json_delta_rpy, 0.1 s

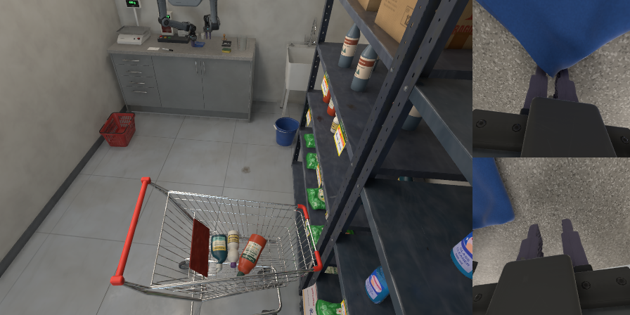R 372 -111 1021, 1 0 -100, -6 -100 0, 28. L 364 80 929, 12 10 -99, -78 -61 -16, 14. Base. Camera -2777 -770 2093, 73 7 -68, 11 -99 1

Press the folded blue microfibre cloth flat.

{"left": {"position": {"x": 1.8, "y": 1.3, "z": 1.1}, "rotation": {"roll": 0.0, "pitch": 0.0, "yaw": 0.5}, "grip": 0.26}}
